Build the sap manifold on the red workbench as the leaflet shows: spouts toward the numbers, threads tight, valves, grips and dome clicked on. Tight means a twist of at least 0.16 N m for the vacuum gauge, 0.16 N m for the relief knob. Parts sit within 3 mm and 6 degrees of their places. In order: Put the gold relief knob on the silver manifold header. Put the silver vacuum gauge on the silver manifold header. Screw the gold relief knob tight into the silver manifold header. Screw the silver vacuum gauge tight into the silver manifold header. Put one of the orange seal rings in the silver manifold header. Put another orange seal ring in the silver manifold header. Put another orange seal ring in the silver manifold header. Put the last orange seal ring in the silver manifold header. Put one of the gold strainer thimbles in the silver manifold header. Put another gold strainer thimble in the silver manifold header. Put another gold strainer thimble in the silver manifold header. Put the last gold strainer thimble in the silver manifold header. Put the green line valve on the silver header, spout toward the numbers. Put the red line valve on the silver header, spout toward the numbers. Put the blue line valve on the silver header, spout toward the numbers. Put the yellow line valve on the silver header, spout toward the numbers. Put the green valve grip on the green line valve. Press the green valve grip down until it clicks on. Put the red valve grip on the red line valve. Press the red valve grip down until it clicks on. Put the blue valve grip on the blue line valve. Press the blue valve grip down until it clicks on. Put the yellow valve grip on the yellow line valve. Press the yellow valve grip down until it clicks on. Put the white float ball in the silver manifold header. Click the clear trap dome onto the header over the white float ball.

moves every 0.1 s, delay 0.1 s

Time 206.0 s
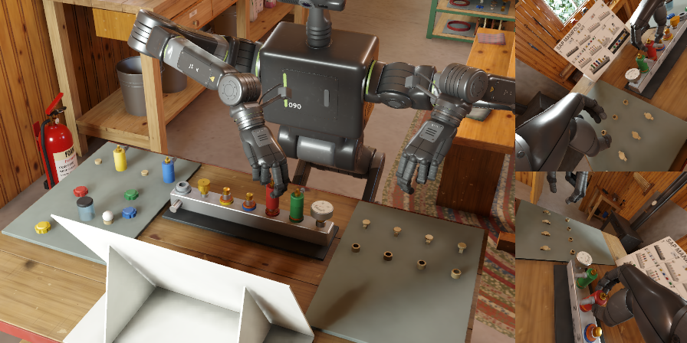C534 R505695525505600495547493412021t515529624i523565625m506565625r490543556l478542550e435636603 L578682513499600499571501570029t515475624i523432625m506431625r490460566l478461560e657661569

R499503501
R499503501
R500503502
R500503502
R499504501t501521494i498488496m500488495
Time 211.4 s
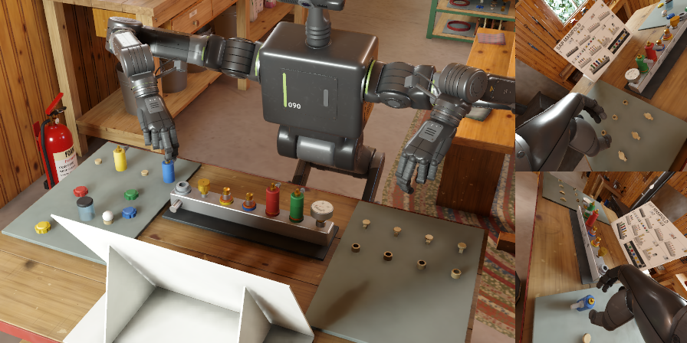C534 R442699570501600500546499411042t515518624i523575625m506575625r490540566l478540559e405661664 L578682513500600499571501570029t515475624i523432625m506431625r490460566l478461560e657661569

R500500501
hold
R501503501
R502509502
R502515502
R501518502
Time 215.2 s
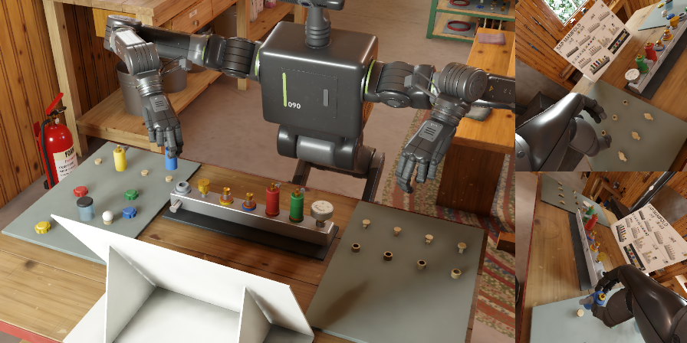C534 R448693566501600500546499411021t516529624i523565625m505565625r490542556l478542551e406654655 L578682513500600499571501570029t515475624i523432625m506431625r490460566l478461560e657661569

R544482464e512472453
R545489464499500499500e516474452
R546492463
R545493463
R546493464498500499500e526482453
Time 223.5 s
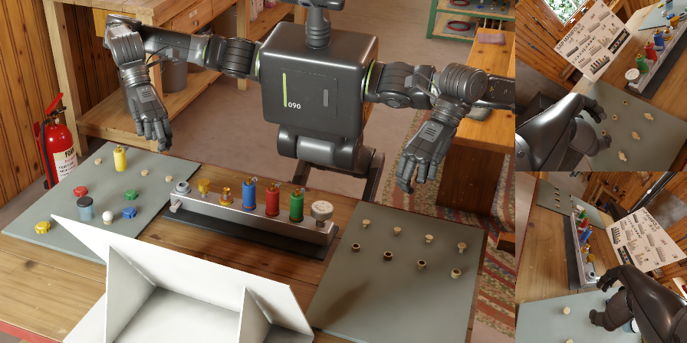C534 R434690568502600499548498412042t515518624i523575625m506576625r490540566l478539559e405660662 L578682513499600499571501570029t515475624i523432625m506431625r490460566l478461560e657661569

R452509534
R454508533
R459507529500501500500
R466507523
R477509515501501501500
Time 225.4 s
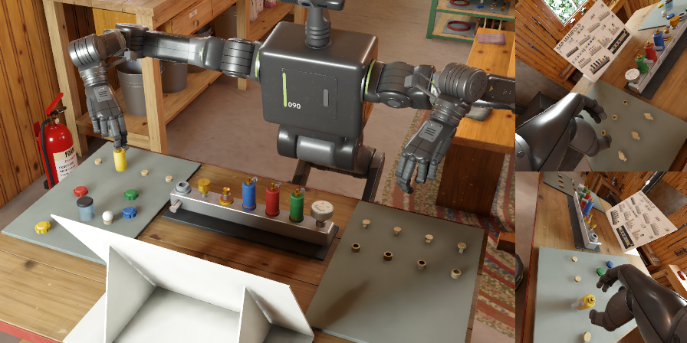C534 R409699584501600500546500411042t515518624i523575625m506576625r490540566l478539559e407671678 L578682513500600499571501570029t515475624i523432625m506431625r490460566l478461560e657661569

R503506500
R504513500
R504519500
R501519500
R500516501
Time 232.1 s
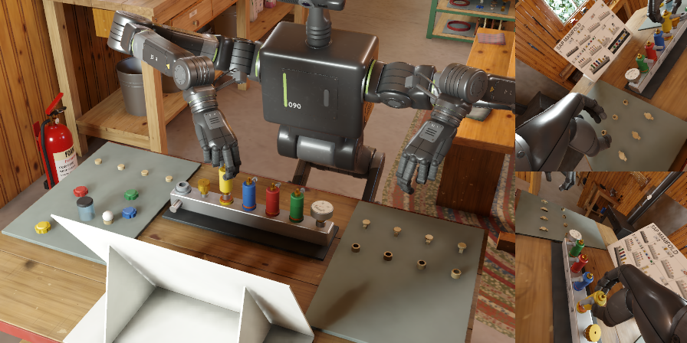C534 R480691535504600496546495411021t515529624i524564625m506565625r490543556l478542550e418643620 L578682513499600499571501570029t515475624i523432625m506431625r490460566l478461560e657661569

R500505501
R499505501
R499505501
R499505502
R499505502
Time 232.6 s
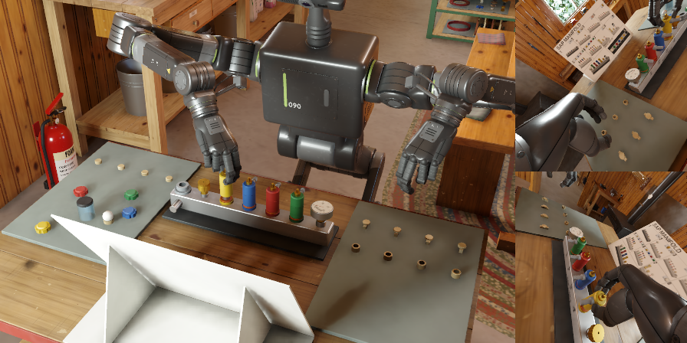C534 R480693535504600496546495411021t515529624i524564625m506565625r490543556l478542550e418644620 L578682513499600499571501570029t515475624i523432625m506431625r490460566l478461560e657661569

R499504501
R500503501
R500503501
R500503502e501498500
R499503502
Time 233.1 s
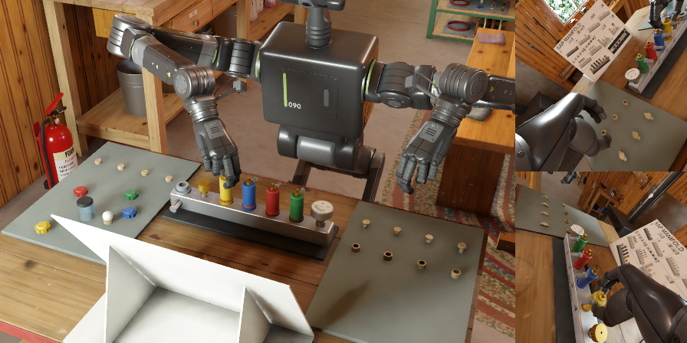C534 R480696535504600496546495411021t515529624i524564625m506565625r490543556l478542550e418645620 L578682513499600499571501570029t515475624i523432625m506431625r490460566l478461560e657661569

R499504502
R499504501
R499499501500500500500
hold
hold
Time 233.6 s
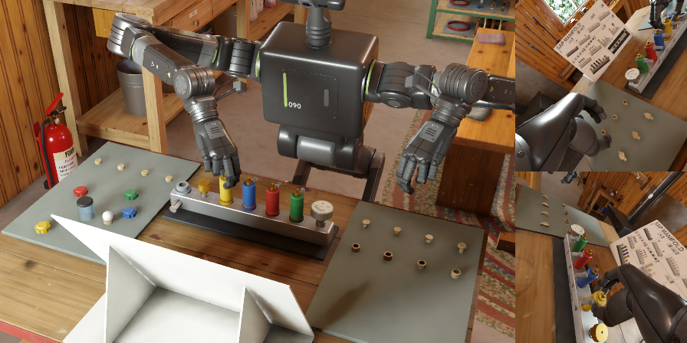C534 R480696535504600496546495411021t515529624i524564625m506565625r490543556l478542550e418644620 L578682513499600499571501570029t515475624i523432625m506431625r490460566l478461560e657661569

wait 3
Rt502519494i498490497m500490496
Rt501508498i499496499m500496499
Rt500499500i500501500m500501500
Rt500499500i500501500
Rt500499500i500502500m500502500
Rt500499500i500502500m500502500
Rt500496500i500504500m500504500r500500501
R500499501t500490500i500510500m500509500r500499502l500499501
Rm500509500r500498506l501498505
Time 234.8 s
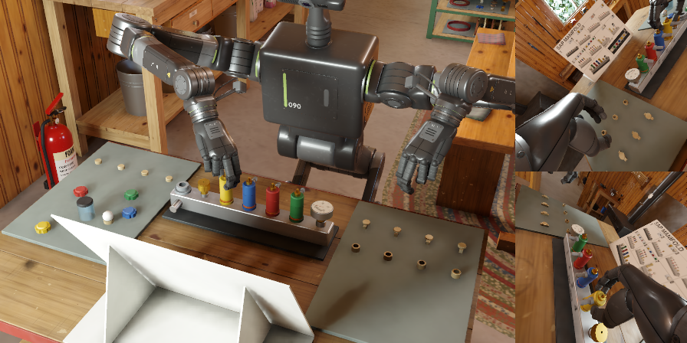C534 R479696535504600496546495411031t515524624i524569625m507570625r490543556l478542550e418644620 L578682513499600499571501570029t515475624i523432625m506431625r490460566l478461560e657661569

Rm500506500r500499504l501497505
Rr500499506l501499506
Rr500499505
Rl500500503
Rr500500502
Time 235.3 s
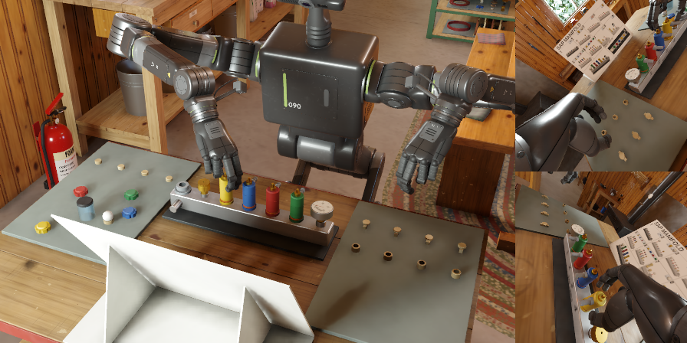C534 R480696535504600496546495411046t515516624i524577625m507577625r490540565l479539558e418644620 L578682513499600499571501570029t515475624i523432625m506431625r490460566l478461560e657661569

Rl500500501
hold
R499498501
R499491502
R498482502
R491474504500502500500
R482471507500505500500
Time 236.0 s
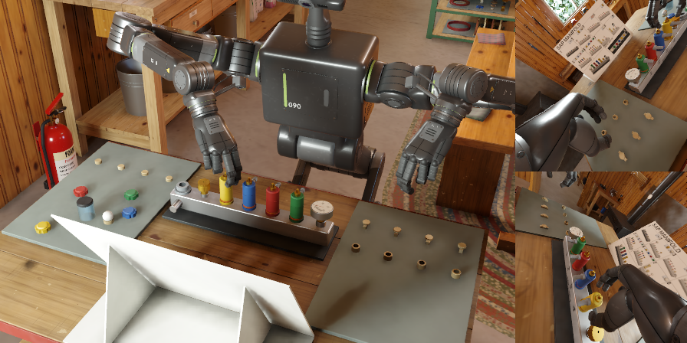C534 R479690535504600496545495411046t515516624i524577625m507577625r490540566l478539559e418643621 L579682513499600499571501570029t515475624i523432625m506431625r490460566l478461560e657661569

R469482511501508500500
R460500514501511500500e488502527
R453515516501512501500
R451518516501512501500
R451519517502512501500
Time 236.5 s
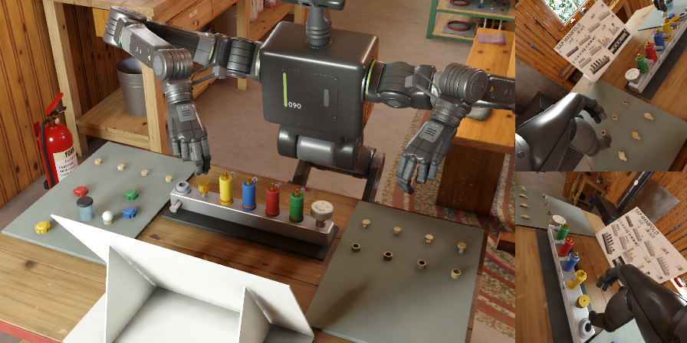C534 R461689541503600497530496405046t515516624i524577625m507577625r490540566l478539559e413644631 L578682513499600499571501570029t515475624i523432625m506431625r490460566l478461560e657661569

R451519516501512500500e488515530
R451520517501512501500
R451519517501512501500
R451518516501512501500
R452518515501511501500
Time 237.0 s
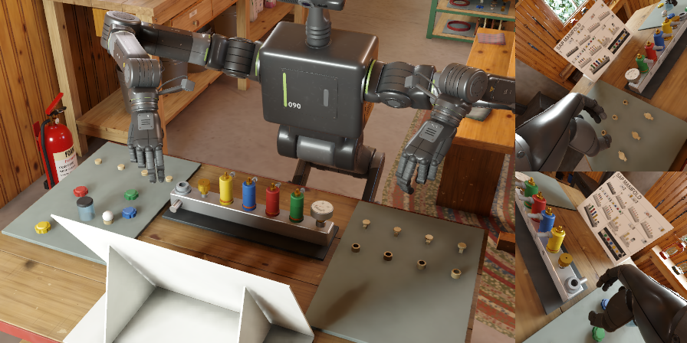C534 R437700549502600498510498401046t515516624i524577625m507577625r490540566l478539559e407652646 L578682513499600499571501570029t515475624i523432625m506431625r490460566l478461560e657661569

R459518513501510501500
R469518511501508501500e498508514
R482517507501506500500
R492515503
R498512501
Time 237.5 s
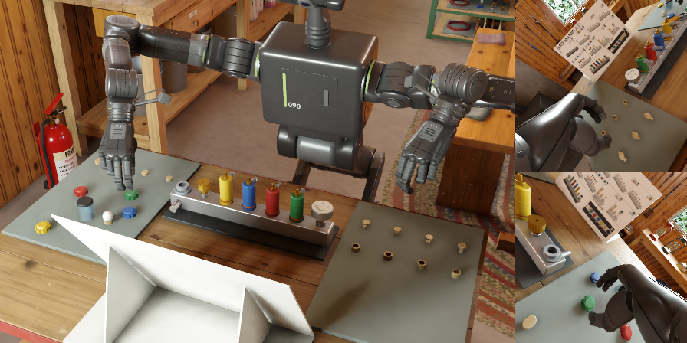C534 R421709554501600500496500400046t515516624i524577625m507577625r490540566l478539559e405658655 L578682513500600499571501570029t515475624i523432625m506431625r490460566l478461560e657661569

R500508501
R501505501
hold
R501501501
hold
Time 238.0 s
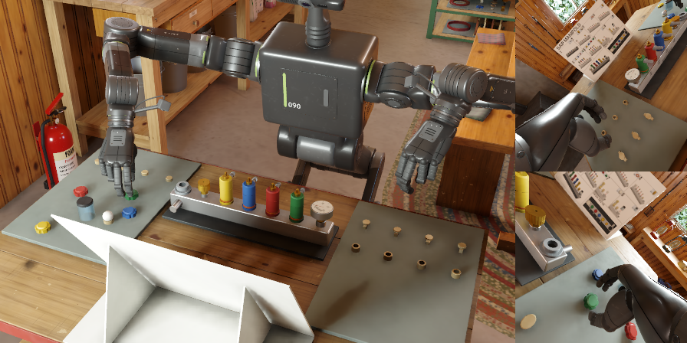C534 R421713554501600500496500400046t515516624i524577625m507577625r490540566l478539559e405660655 L578682513500600499571501570029t515475624i523432625m506431625r490460566l478461560e657661569

hold
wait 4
R501499500
hold
hold
hold
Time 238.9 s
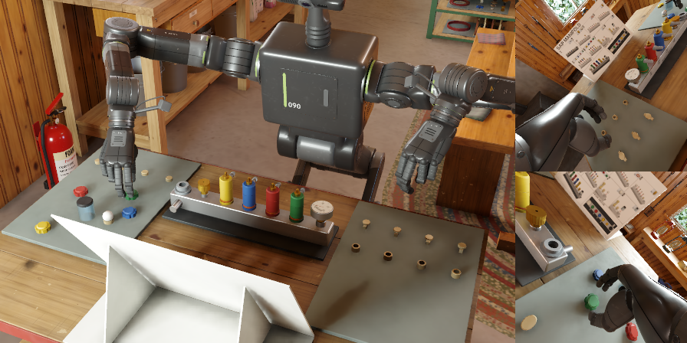C534 R421713554501600500496500400046t515516624i524577625m507577625r490540566l478539559e405660655 L578682513500600499571501570029t515475624i523432625m506431625r490460566l478461560e657661569

R500501501500496500500
R500503501499492500500
R500507501499491500500
R501510502500493500500
R501510501
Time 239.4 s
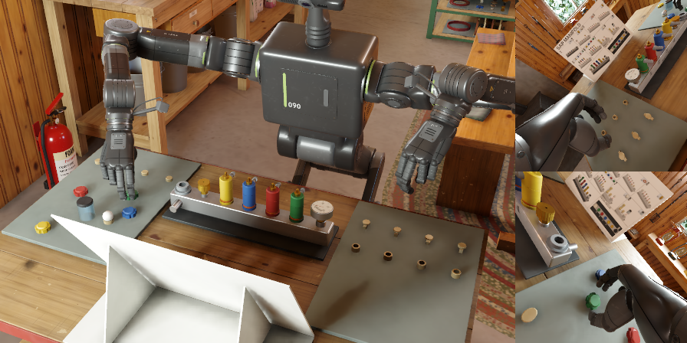C534 R421716554501600499506499400046t515516624i524577625m507577625r490540566l478539559e405661655 L578682513500600499571501570029t515475624i523432625m506431625r490460566l478461560e657661569

R501508501
R500504500
hold
R500500501
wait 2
Rt500505500i499494500m500495500
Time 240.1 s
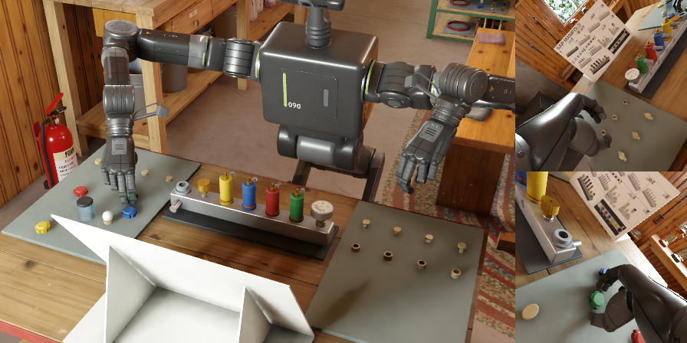C534 R421718554501600499507499400046t515516624i524577625m507577625r490540566l478539559e405662654 L578682513499600499571501570029t515475624i523432625m506431625r490460566l478461560e657661569

Rt500511500i499489500m500489500
Rt500512500i500488500m500488500
Rt500511500i500495500m500493500
Rt500498500i500499500
Rt500507498i499496499m500496498r500500499
Rt501515496i499491498m499492497r500500497l501500497
